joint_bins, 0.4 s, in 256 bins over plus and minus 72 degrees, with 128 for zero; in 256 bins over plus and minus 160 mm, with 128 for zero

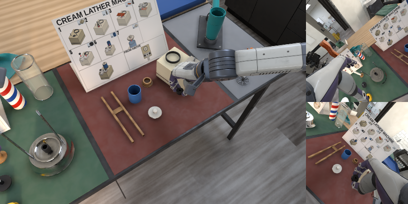R joints 112 58 -123 113 65 -47 55, 563 -245 153, 0 0 -100, 98 21 0, 16, tips 15 31 124, 24 63 125, 6 62 126, -10 43 56, -22 42 51. L joints 96 47 -57 101 71 -103 46, 564 233 409, 0 0 -100, -100 0 0, 96, tips 15 12 123, 21 -106 124, 4 -106 125, -13 -107 122, -28 -104 102. Torso joints 680. Camera 227 82 794, 45 -29 -84, -54 -84 0

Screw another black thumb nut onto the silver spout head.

129 130 126 110 147 135 100 3 128 128 128 128 128 128 128 128 128 128 128 128 128 128 128 128 128 128 128 128 128 128 255 128 128 128 128 128 128 128 128 128 128 128 128 128 128 128 129
